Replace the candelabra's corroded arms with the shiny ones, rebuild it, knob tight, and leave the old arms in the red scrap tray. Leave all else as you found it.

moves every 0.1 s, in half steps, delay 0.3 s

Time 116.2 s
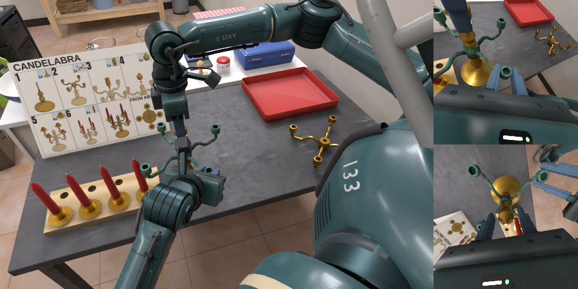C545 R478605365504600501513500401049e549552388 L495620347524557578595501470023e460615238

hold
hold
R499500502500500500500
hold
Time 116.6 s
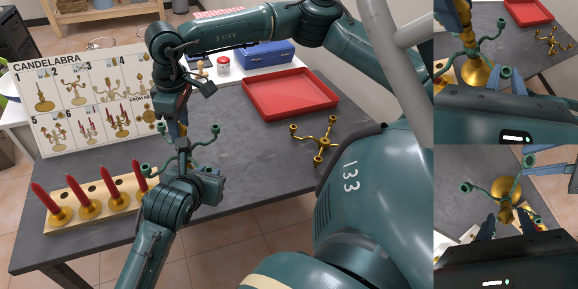C545 R478605364504600499478500402049e549551387 L495620347524557578595501470023e460615238

R500500500
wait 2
R500500500500500500495
hold
R500500500500500500495
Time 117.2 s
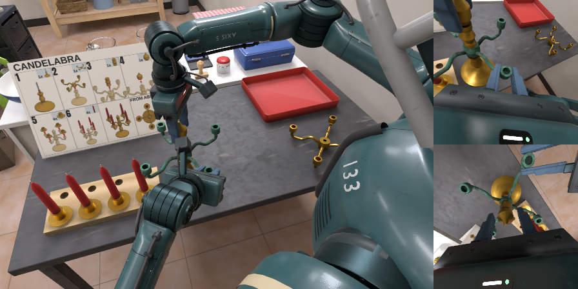C545 R478605364504600499477500403049e549551387 L495620347524557578595501470023e460615238

hold
R500500500500500500495
hold
R500500500500500500495
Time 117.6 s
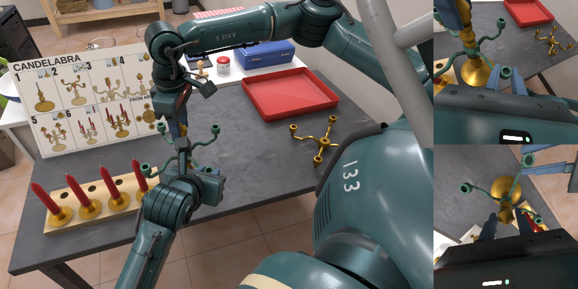C545 R478605364504600499477500403039e549551387 L495620347524557578595501470023e460615238

hold
R500500500500500500495
hold
hold
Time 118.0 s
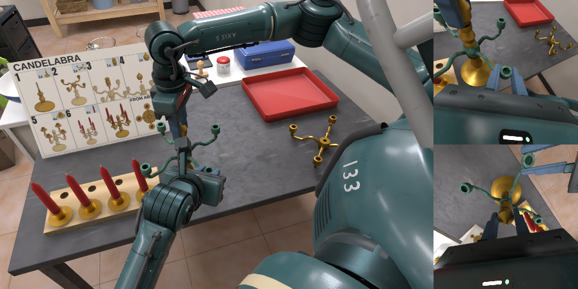C545 R478605364504600499477500403032e549551387 L495620347524557578595501470023e460615238

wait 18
R500500500500490500500
R500500500500460500500
R500500500500434500500
R500500500500424500500
R500500500500422500500
R500500500500422500500
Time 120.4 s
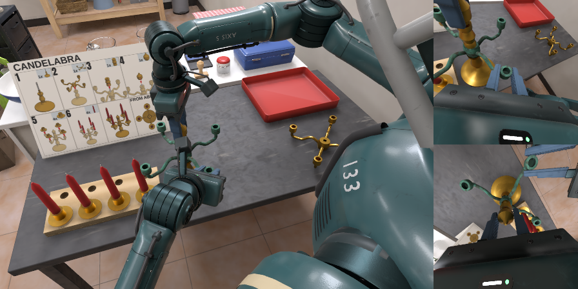C545 R478605364504600499484500401032e549551387 L495620347524557578595501470023e460615238

R500500500500424500500
R500500500500424500500
R500500500500422500500
R500500500500422500500
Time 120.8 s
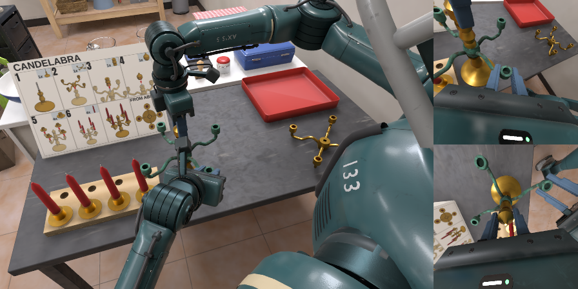C545 R478605365503600502540500409032e549553388 L495620347524557578595501470023e460615238

R500500500500422500500
R500500500500422500500
R500500500500432500500
R500500500500462500500
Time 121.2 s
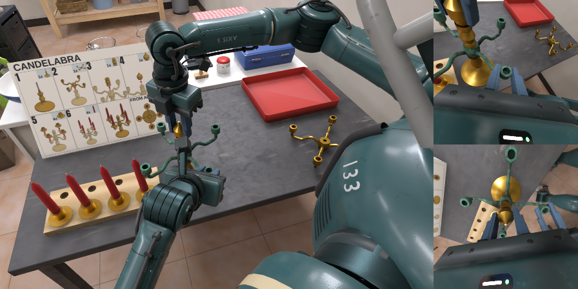C545 R479605365502600503584500446032e549554388 L495620347524557578595501470023e460615238

hold
hold
hold
hold
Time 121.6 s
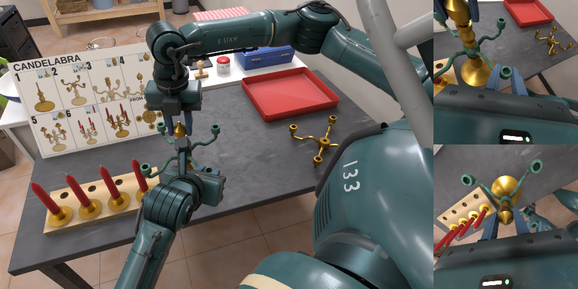C545 R478605366500600504600500496032e549556389 L495620347524557578595501470023e460615238

R500498500
hold
hold
R500496500
hold
R500500500
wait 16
R500500500500500500517
hold
hold
hold
hold
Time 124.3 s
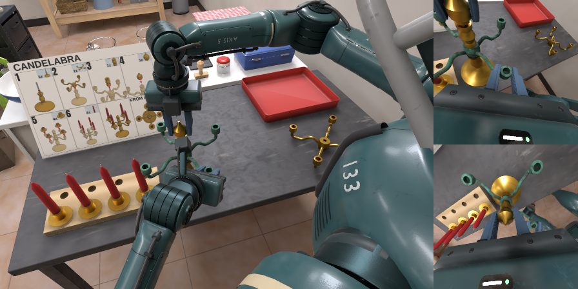C545 R478605366500600504600500497037e549556389 L495620347524557578595501470023e460615238

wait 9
R500500500500500500495
hold
R500500500500500500495
hold
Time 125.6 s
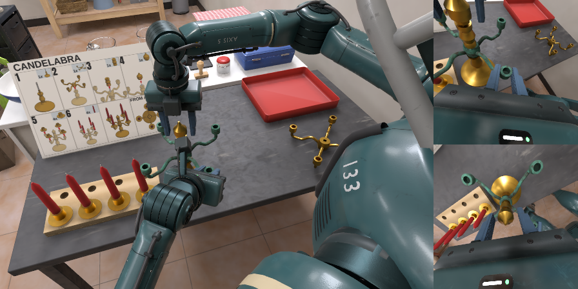C545 R478605366500600504600500497048e549556389 L495620347524557578595501470023e460615238

R500500500500500500495
hold
R500500500500500500495
hold
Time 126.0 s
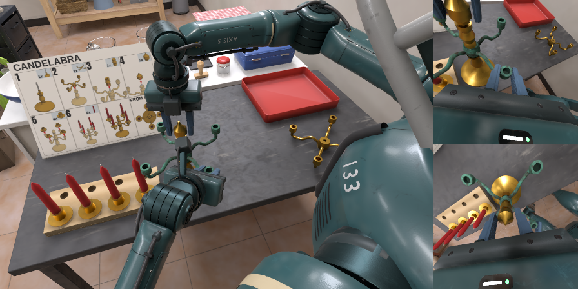C545 R478605366500600504600500497035e549556389 L495620347524557578595501470023e460615238

hold
hold
R500500500500500500495
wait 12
R500500500500494500500
R500500500500482500500
R500500500500474500500
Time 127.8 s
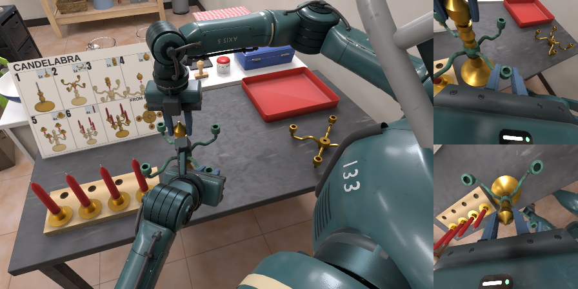C545 R478605366500600504600500497032e549556389 L495620347524557578595501470023e460615238

R500500500500470500500
R500500500500470500500
R500500500500470500500
R500500500500470500500
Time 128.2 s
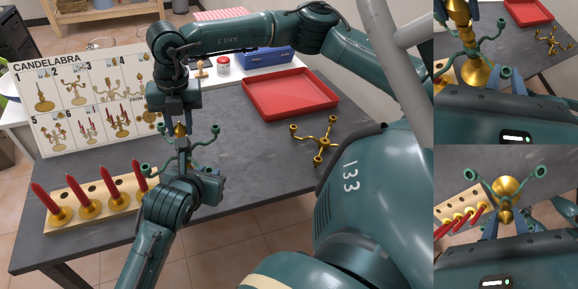C545 R478605366500600504599500511032e549556389 L495620347524557578595501470023e460615238

R500500500500470500500
R500500500501470498500
R500500500501468498500
R500500500500470500500
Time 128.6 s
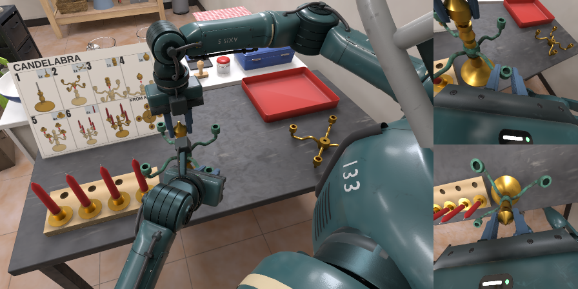C545 R478605366499600503594500534032e549556389 L495620347524557578595501470023e460615238

R500500500500470500500
R500500500500470500500
R500500500500470500500
R500500500501470498500
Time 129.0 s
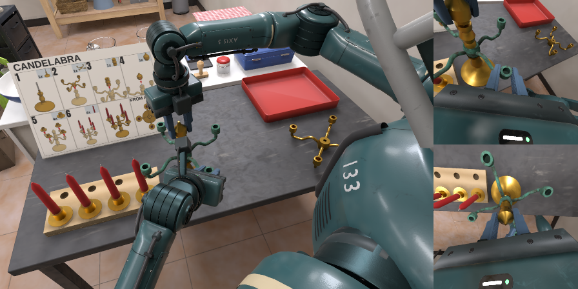C545 R478605366498600503584500555032e549557389 L495620347524557578595501470023e460615238

R500500500501470498500
R500500500500470500500
R500500500500470500500
R500500500500474500500
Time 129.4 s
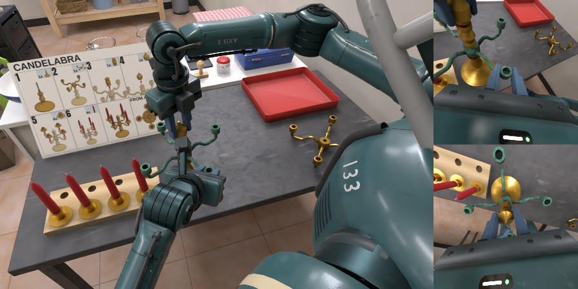C545 R478605366498600503571499571032e549557389 L495620347524557578595501470023e460615238

R500500500500486500500
hold
hold
R500500500500500500517
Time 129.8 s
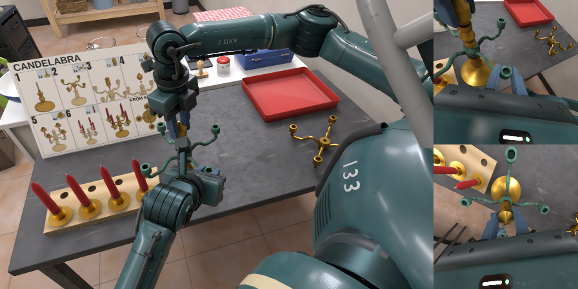C545 R477605366497600502552499585032e549558389 L495620347524557578595501470023e460615238

hold
hold
hold
hold
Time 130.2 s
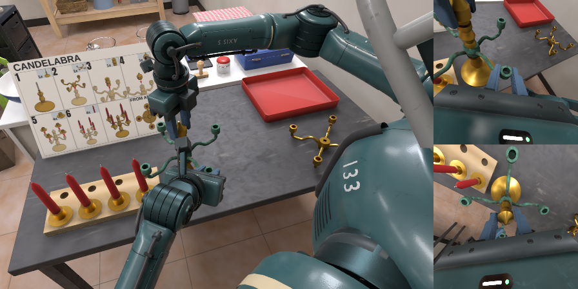C545 R477605366497600502552499585041e549558389 L495620347524557578595501470023e460615238

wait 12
R500500500500510500500
R500500500500534500500
R500500500500552500500
R500500500500560500500
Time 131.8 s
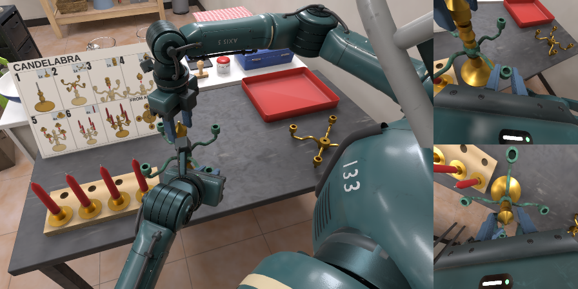C545 R477605366497600502553499585049e549558389 L495620347524557578595501470023e460615238

R500500500499562502500
R500500500499560502500
R500500500500560500500
R500500500500560500500
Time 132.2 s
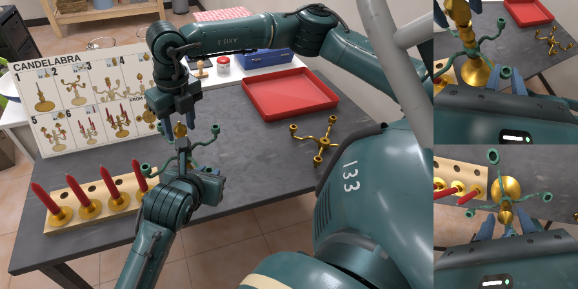C545 R478605366498600503581500558049e549557389 L495620347524557578595501470023e460615238

R500500500500560500500
R500500500500560500500
R498500499499560502500
R499500502499562502500
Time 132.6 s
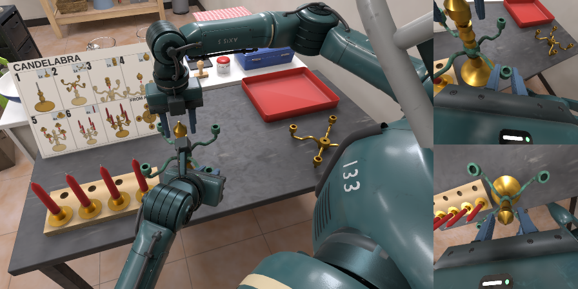C545 R478605366499600504599500516049e549557389 L495620347524557578595501470023e460615238

R500500503500562500500
R500500500500560500500
R500500497500560500500
R501500498500560500500
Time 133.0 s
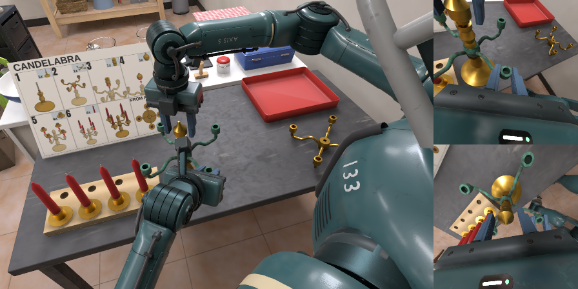C545 R478605366500600503597501475049e549556389 L495620347524557578595501470023e460615238

R500500500499560502500
R500500500499560502500
R500500500500560500500
R500500500500560500500
